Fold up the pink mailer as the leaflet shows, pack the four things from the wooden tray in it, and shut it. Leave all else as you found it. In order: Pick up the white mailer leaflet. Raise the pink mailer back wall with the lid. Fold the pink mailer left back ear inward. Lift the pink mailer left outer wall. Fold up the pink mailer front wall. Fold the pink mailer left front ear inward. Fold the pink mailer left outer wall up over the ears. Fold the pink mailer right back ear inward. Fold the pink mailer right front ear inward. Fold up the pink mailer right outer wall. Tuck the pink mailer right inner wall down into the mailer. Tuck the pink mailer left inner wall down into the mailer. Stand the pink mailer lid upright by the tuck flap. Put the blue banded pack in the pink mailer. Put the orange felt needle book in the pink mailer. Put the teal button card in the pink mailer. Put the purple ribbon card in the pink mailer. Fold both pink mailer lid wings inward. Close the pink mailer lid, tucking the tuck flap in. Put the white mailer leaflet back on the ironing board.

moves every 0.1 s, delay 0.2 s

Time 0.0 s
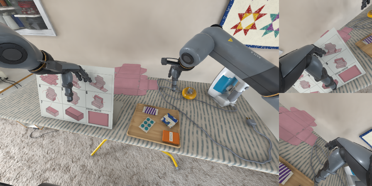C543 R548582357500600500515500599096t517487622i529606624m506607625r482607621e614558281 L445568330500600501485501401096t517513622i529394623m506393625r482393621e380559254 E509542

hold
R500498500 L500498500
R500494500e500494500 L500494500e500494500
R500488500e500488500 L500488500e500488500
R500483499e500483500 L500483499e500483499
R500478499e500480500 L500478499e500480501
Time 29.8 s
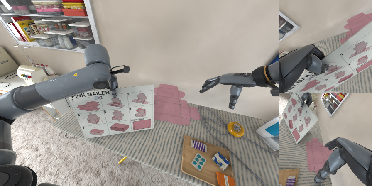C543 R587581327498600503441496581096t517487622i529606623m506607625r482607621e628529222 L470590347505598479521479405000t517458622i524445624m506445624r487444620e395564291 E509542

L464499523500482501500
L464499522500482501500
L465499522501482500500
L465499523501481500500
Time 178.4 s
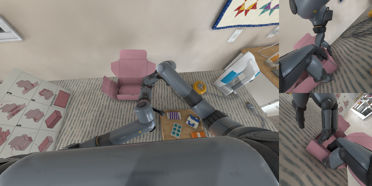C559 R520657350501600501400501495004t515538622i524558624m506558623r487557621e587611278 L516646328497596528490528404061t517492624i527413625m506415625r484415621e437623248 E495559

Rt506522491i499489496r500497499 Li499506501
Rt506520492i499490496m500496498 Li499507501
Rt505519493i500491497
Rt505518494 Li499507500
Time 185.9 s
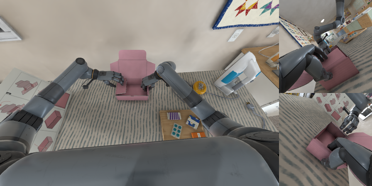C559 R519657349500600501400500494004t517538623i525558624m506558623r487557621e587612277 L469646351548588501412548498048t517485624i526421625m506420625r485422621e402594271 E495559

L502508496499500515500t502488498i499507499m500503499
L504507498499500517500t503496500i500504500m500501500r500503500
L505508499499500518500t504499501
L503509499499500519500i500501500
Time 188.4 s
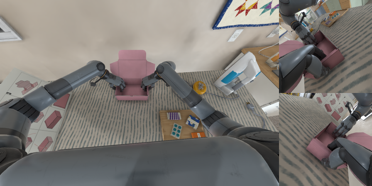C559 R519658349500600500400500494003t517539622i525559624m506558623r487557621e586611277 L467656349500600500400500506018t517467622i525432625m506432624r486434620e402586279 E495559

Lt502484494i499514496r500502500
Rt503526488i499487495m500493497r500497499
R500502501t501512496i500494498m500497499r500499500 L498501501t502482494i499515496m500505498r500503499
R500499501t500499500i500501500m500501500r500501500 L498499502t502481493i499516496m500506498
R500498501500501500500 L498497502
R500498500t500499500i500501500m500501500r500502500 L498495502t503478492i499518495m500507498
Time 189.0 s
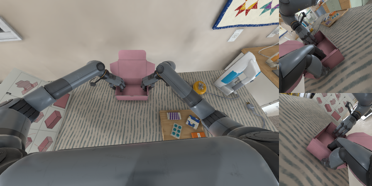C559 R519657348500600500400500494005t517538623i525560625m506559624r486558621e586611277 L467656349500600500400500506018t517467622i525432625m506433624r486435621e401586279 E495559

R500481496t500498500i500501500m500502500r500502500 Lt503477491
R500458492t500496500i500503500m500503500r500504500 L499498500t503475490i498519494m500508497
R495454489500507501500t500489500i501509499m500510499r499509500 Lt504474489
R488466487501517502500t500484501i501514499m500515500r499515500 Lt504473489i498519494m500508498r500503499
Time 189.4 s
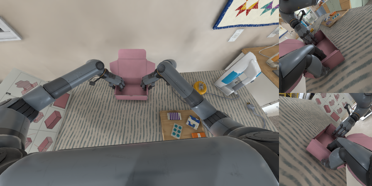C560 R519648347500600500400500495011t517535623i525563625m506562624r486561621e589610276 L466654349500600500400500506016t516466622i525434625m506434624r486435621e401586278 E495559

R482479486501524503500t500481501i502516500m500518501r498517500
R478486486501528504500t500482501i501514501m500515501r499513500 Lt505474488i499518493m500507497r500503500
R477489486502530504500t500488500i501509500m500508500r499510500e484518469 Lt505478489i499518493m500507497r500502500
R477489486502530504500e478518468 Lr500502500
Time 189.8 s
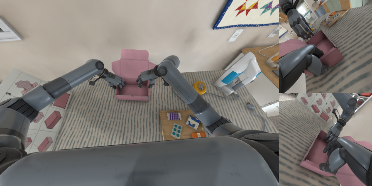C559 R512637341496600502404496528050t517515624i527581625m506582625r485579621e588615268 L466654349500600500400500506004t517459621i525439624m506438623r486438620e401586279 E495559

R477489485502529504500m500501500e475516469 Lr500503499
R476490485503529504500e471515470
R472495484503530503500e466513471
R468500482504530501500e471508481
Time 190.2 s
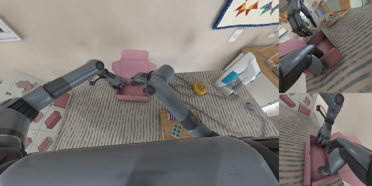C559 R502632335492599508427489567060t517509624i527585625m506585624r484585621e577622254 L466654349500600500400500506004t517459621i525439624m506439623r486438620e401586279 E495559

R464505479504530499500e480503497
R461509478505530498500e481501511
R461511482505528497500e475498522
R460512485505527498500e463497519
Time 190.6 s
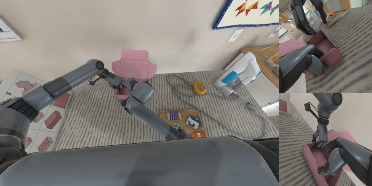C559 R487633327498599517465484592060t517509624i527585625m506585625r484585621e566624252 L466654349500600500400500506004t517459621i525439624m506439623r486438620e401586279 E495559

R464515496503519499500e462497512
R470518508
R482514510500501500500
R494506505
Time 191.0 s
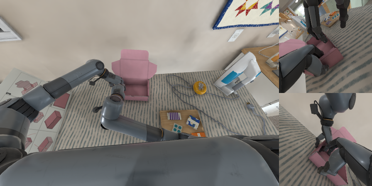C559 R472640325506598521491480597060t517509624i527585625m506585625r484585621e552623259 L467654349500600500400500506004t517459621i525439624m506439623r486438620e402586279 E495559

hold
hold
R501500500
hold
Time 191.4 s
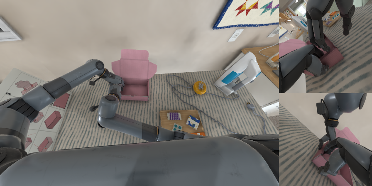C559 R470641327505598521491480597060t517509624i527585625m506585625r484585621e550622259 L466654349500600500400500506004t517459621i525439624m506439623r486438620e401586279 E495559

L501500500
L502499499
hold
R500500500
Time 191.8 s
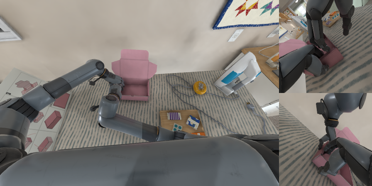C560 R470641327505598521491480597060t517509624i527585625m506585625r484585621e551622259 L467654349500600500400500506004t517459621i525439624m506439623r486439620e401586278 E495559

hold
hold
R503506500500501500500
R506511500501502500500 Lt505479490m500507498
R505512499501502500500 L501502500
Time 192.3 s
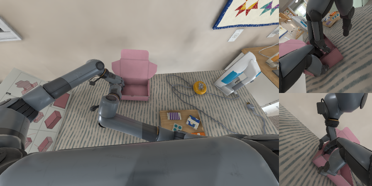C559 R470641327505598521491480597060t517509624i527585625m506585625r484585621e551622259 L467654349500600500400500506004t517459621i525439624m506439623r486439620e401586278 E495559

R504513499i500499500 L502503501500501500500
R503514500 L502504501t505477489i498520492m500508497
R502516500i500497501 L503503501500502499500
R502518500 L504504500
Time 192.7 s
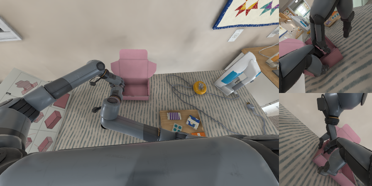C559 R472645327505597523493477597061t517509624i527588624m506585625r484585621e553623258 L467656349500600500400500507004t517459621i525439624m506439624r486439620e402586279 E495559

R503521500i499494501 L504506501
R503521502i499492501 L504506501499501500500t505476489i499518493m500505498
Ri499489501
Ri499487501 L504506501
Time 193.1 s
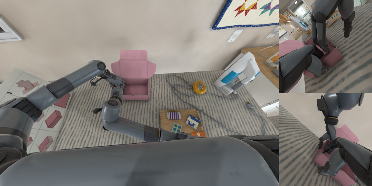C559 R472646328504596527494474596063t517509624i528592624m506585625r484585621e554623259 L467656351500600501400500508003t517460621i525440624m506441623r486440619e403587282 E495559

Ri499486501
Ri499485501
Ri498484501
R504515503t500503500i499490501m500497500r500498500 Lt505478490i499516493
R510496500492499497500t500508500i499488500m500492500r501492500 Lt504481492i499514494m500503498
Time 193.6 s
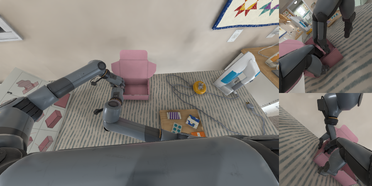C559 R472646328503596528494472596063t517508624i528591624m506585625r484585621e554623259 L468656351500600501400500508004t517461622i525441624m506441623r486441619e403587282 E495559

R517475499t500511500i499486500m500489500r501489500 Lt504483494i499513495m500503499r500500501
R525460505494500500500t500509500i499489500m500495500r500495500e505499503 Lt503485495i499512496m500502499
R532457512495502502500t500503500i500495500m500495500r500495500e508498508 Lt502486495
R536460518496503502500t500502500i500495500e513496518 Lt502486495i499511496r500501500
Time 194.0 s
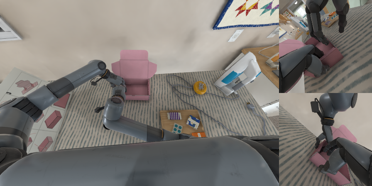C559 R479636327504598522493479597042t517518624i526578624m506575625r485576621e557623257 L468656350500600500400500508004t518461622i525440624m506440623r486440620e404587280 E495559

R536461522496504503500i500499500m500498500e512495521 Lt502486495
R537463523496505503500t500508499i500496500m500497500e508495518 Lt502487496m500501500
R535465524496504502500t500501500i500499500m500499500e512491526 L500505500i499510497r500501500
R525472535496502501500i500499500m500501500e516483543 Lt502487495
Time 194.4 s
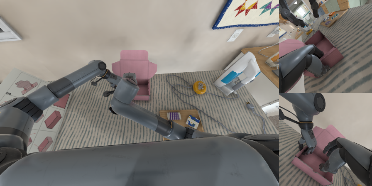C559 R494619335501599516499484599035t517522623i526574625m506573625r485573621e561622265 L469656350500600500400500509004t518461622i525441624m506440623r486441620e404587280 E495559

R516479547496501500500e512477549
R512483553495501500500m500501500e504476545
R510483553495501501500e497477537
R510483552496500501500
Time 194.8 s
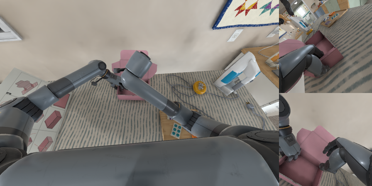C559 R503609352500600509501491600035t517521624i526573625m506573625r485573621e566613283 L468656350500600500400500509005t518461622i525440625m506440624r486441620e403587280 E495559

R510483552496500500500
R510486552495500500500
R508490553496500500500
R505497554496500500500
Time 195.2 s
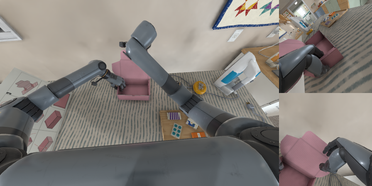C559 R507602375500600501502499600036t517521624i526573625m506573625r485573621e562602298 L469656350501600500400501509005t518461622i525440625m506440624r486441620e404587280 E495559

R502504551496500501500t500503500i500498500m500497500r500496500
R501515531497500501500t500505500i500496500m500495500r501494500
R500525508499500500500t500507500i499493500m500493500r501492500
R500528496t500510500i499489500m500489500 Lt501488496i500510496
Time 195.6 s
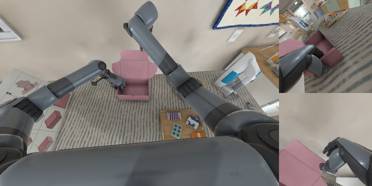C559 R508602393499600494501506600031t517523624i526571625m506571625r485569621e557591306 L469656350501600500400501509005t518461622i525440625m506440624r486441620e404587280 E495559

R501525494t500504499i500498499m500499499r500496499
R500520493t500499500i500499500m500499500r500497499
R500516492t500503500i500497500m500497500r500496500
R500514491501500500500t500505499i500497500m500497500
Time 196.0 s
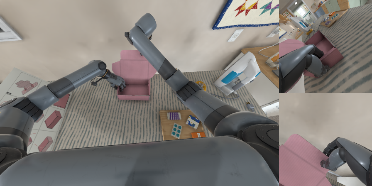C559 R508613391500600494501506600019t517530623i525565624m506565624r486563621e558597302 L469656350501600500400501509005t517461622i525440624m506440624r486441620e404587280 E495559

R500514491t500501500i500499500r500499500
R500514491501500500500t500501500i500499500m500499500
R500513491503500500500t501506498i500496499m500498499r500496500e509510490
R501508492508500499500t502514496i499491498m500496499
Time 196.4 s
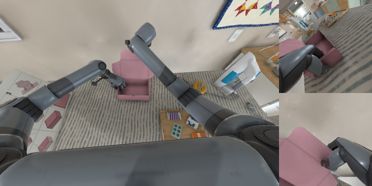C559 R508618387499600496501504600014t517532623i525563625m506562624r486561621e560602298 L469656350501600500400501509005t517461622i525440624m506440624r486441620e404587280 E495559

R501503491514500499500t502516495i499490497m500496498
R500501491517500499500
R500501492518500499500t501513496m500497499r500499500
R501502493518500500500r500499500
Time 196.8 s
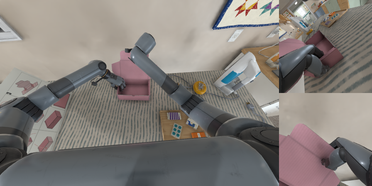C559 R508618383500599515502485599002t517538622i524556623m506557622r487557621e566607292 L469656350501600500400501509005t517461622i525440624m506440624r486441620e404587281 E495559

R501502494518500499500i500496499r500498500
R501504497518500499500t501512496i500495499m500498500
R501506500518500499500r500496499
R501509504518500499500i500494499m500497500
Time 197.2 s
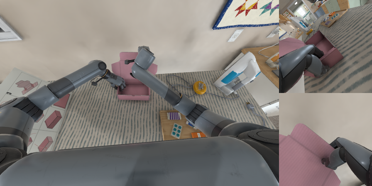C559 R508617381500592540502460592000t517539622i524556623m506556623r487556621e572612283 L469656350501600500400501509005t517461622i525440624m506440624r486441620e404587281 E495559

R501512508518500499500
R502513510519500500500t501510497i500496499m500498499
R502513510519500500500t501506498i500497499e509501495
R501514509519500499500t500503499i500499499m500499499
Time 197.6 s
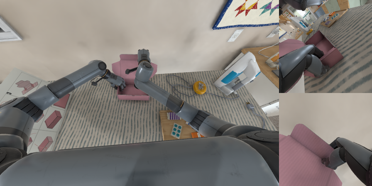C559 R508620384501578563502437578000t517540622i524556624m506556624r487556622e575615278 L469656350501600500400501509005t517461622i525440624m506440624r486441620e404587281 E495559

R501514509519500499500t500501500i500499500
R501514509518500499500t500499500i500499500 Lt501488496i500509497
R501513509517500499500
R501509506511500500500
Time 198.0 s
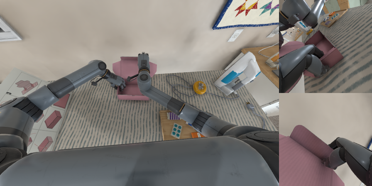C559 R508624387501558581501419558002t517539622i524557624m506557624r487556622e577614278 L469656350501600500400501509005t517461622i525440624m506440624r486441620e404587280 E495559

R501502502t500502500m500499500r500498499
R500491491496500500500t500501500i500499500m500500501r500499500
R500481480491500500500t501500500i500501500m500501500r500501500
R500479474488500500500t500499500i500502500m500502500r500502500
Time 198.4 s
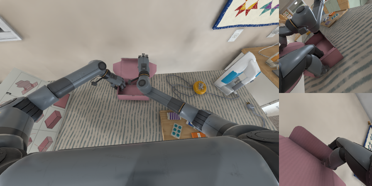C559 R508624386501553585501415553002t517538623i524557624m506556624r487556622e578614278 L469656350501600500400501509005t517461622i525440624m506440624r486441620e404587280 E495559

R500482473488500500500t500501500i500499500m500500499r500499500e503507483
R500484473488500500500t500499500i500499500r500499499e501505486
R500484474488501500500t500496500i500503500m500502500r500501499e498505488
R500478475491501500500t500489501i501511500m500510500r499510499e496504492
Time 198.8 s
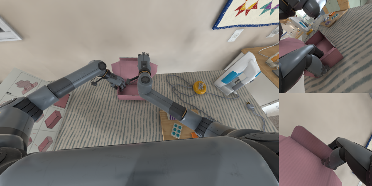C559 R508615374500567574501426567005t517538623i525559625m506559624r486558623e580617270 L469656350501600500400501509005t517461622i525440624m506440624r486441620e404587280 E495559

R499468475493500500500t500486501i501514500m500515500r498517499e495503497
R499458473490500500500i501509500m500510501r499514498e487502503
R499456472487501500500t500494500r499506499e479501509
R499472482491500500500t500497500r500499500
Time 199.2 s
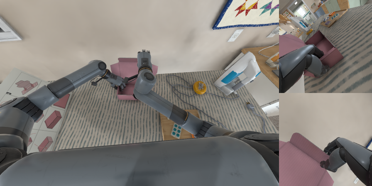C559 R508602362500577564501436577030t517525623i526572625m506572624r485573621e576619269 L468656350501600500400500509005t517461622i525440624m506440624r486441620e403587280 E495559

R499491495
hold
R501501502 L500505500
hold
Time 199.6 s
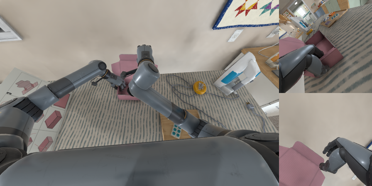C559 R508595356500582558501442582034t517522623i526572625m506572625r485572621e573619271 L469657350501600500400501509005t517461622i525440624m506440624r486441620e404587280 E495559

hold
R500500502
hold
R500501502
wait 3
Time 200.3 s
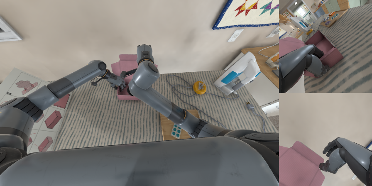C559 R508595357500582558501442582034t517522623i526572625m506572625r485572621e573619271 L469657350501600500400501509005t517461622i525440624m506440624r486441621e404587280 E495559

R501498511489501500500t500499500i500501500m500501500r500501500
R502497521478501501500e476488534
R501496524475501501500t500499500e483478545
R502496524475501500500e489472546
R503496523475500501500e488470542
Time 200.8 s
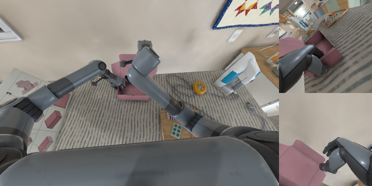C559 R508594363501594535503465594035t517521623i526573625m506573625r485573621e566613283 L469656350501600500400501509005t517461622i525440624m506440624r486441621e404587280 E495559

R503498522476500501500t500503500i500497500m500496500r500498500e490471536
R501509516484500501500t500505500i499495500m500494500r500495500e497483519
R500521510493500501500t500507500i499492500m500492500r501493500
R501526507t500510500m500494499r501489500
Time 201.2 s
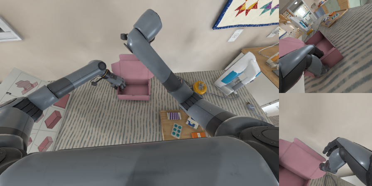C559 R509595370500600503503497600030t517523623i526570625m506570625r485571621e562602297 L469656350501600500400501509005t517461622i525440624m506440624r486441621e404587280 E495559

R501525506499500500500t500503500i499494500m500494499r500496500
R500522505t500503500i499495500m500495500r500495500
R500520504t500499500i500499500m500501500
R500518504t500506499i500497499m500499500
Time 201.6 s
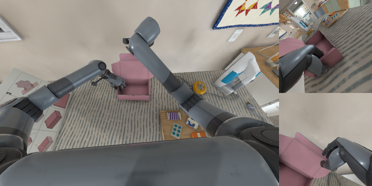C559 R509605372500600500503500600015t517530623i525562625m506562624r486563621e563605295 L468656350501600500400500509005t517461622i525440624m506440624r486441621e403587280 E495559

R500517504t500501500i500498500m500498500
R501518504t500503499i500497499m500499499
R501517504501500500500t501507498i500494499m500498499r500498500
R501512506507500500500t501513496i499492498m500496499
